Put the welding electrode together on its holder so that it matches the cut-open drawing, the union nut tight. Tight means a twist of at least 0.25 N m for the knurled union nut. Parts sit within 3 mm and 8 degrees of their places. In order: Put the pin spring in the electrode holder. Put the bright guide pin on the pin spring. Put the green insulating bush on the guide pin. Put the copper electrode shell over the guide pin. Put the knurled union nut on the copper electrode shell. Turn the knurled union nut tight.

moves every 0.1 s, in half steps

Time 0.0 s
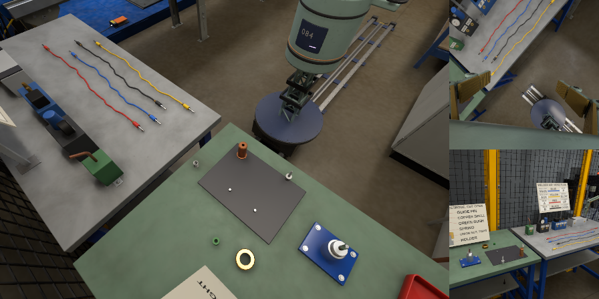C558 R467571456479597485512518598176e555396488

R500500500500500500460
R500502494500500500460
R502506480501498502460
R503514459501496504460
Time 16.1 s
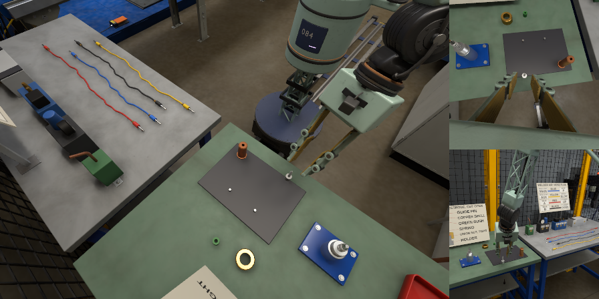C558 R554624320466591477445501583042e591438385

hold
hold
hold
hold
R497508499
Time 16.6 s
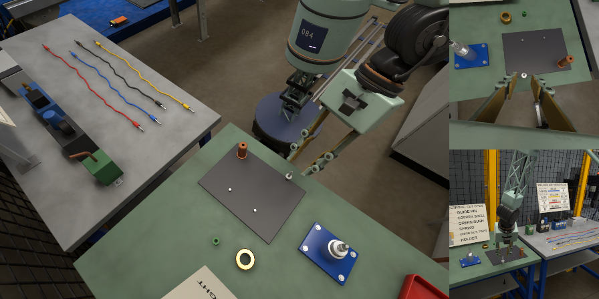C558 R553625320466591478445500584042e591439385

R495516497
R489528493
R487534492
R484540490
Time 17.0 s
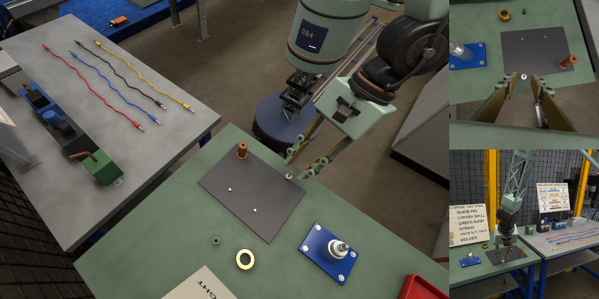C558 R552630319466591478446500584042e589443381

R484540490500500500500
R487530492
R492520494500500500488
R495510497
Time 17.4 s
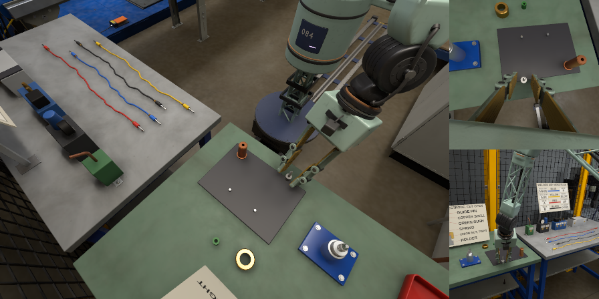C558 R549637317466592479446499584042e587449377

hold
hold
R502500499
hold
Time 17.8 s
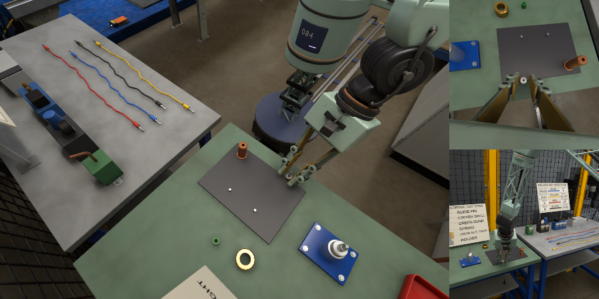C558 R549637317466591478446499584030e586450377

R500502500500500500482
hold
hold
hold
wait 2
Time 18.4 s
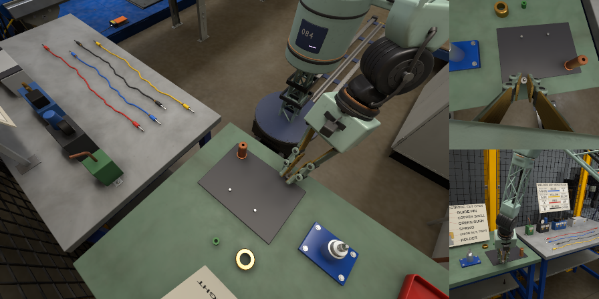C558 R549637317466591478446499584017e586450376

R500494500
R501488497
R503476491500498500500
R506466479500496500500
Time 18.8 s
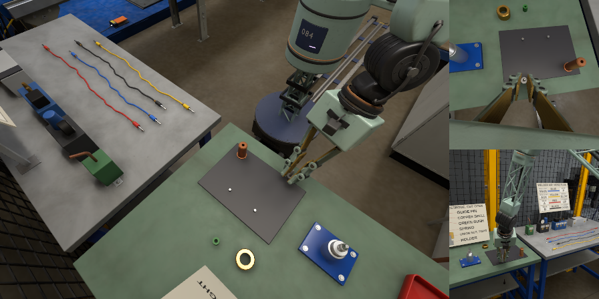C558 R549634316466591478445500583017e587448378

R513454462500494500500
R519446443500492500500
R527446426500488500500
R529446413499486498500
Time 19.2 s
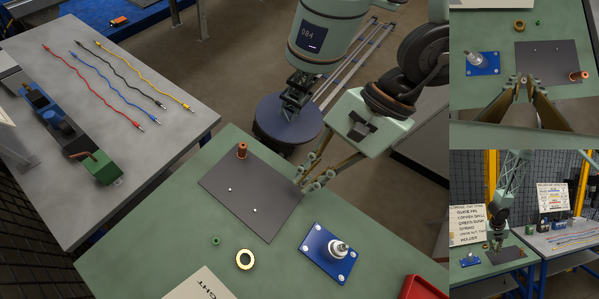C558 R554623303468592476439499579017e591443381

R532448405497484499500
R532452403498484501500
R530458404498484501500
R530462404497486499500
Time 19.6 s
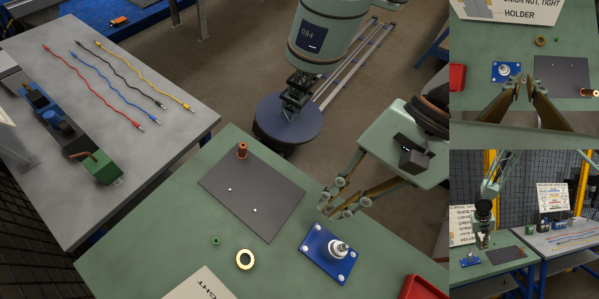C558 R561614283471592474431498572017e596444379

R527470414496488499500
R524480425496488499500
R516494444494490502500
R511500463496494501500
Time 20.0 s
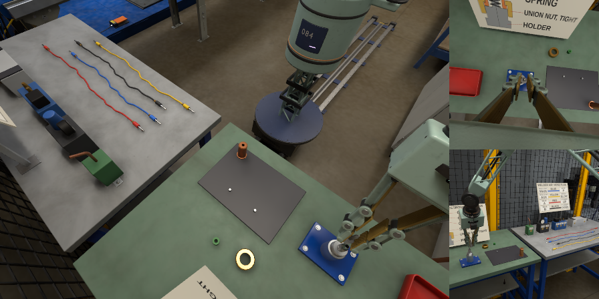C558 R565610270473592472427499568017e598448376

R506502479496496499500
hold
R499504498
hold
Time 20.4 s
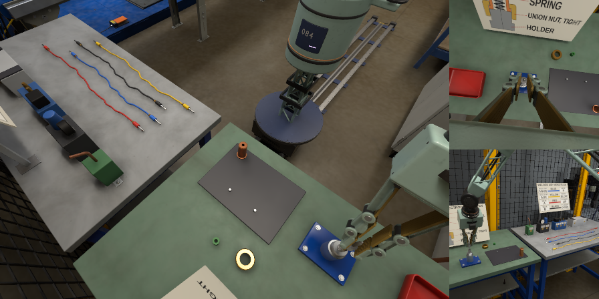C558 R566611267473592470425500567017e599449375

hold
hold
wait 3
R500504500
R501508502
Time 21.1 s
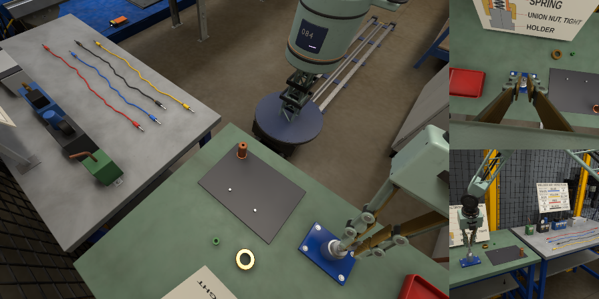C558 R566611267473592470425500567017e598449375

R501512502
R500514500
R502516499
R502514499
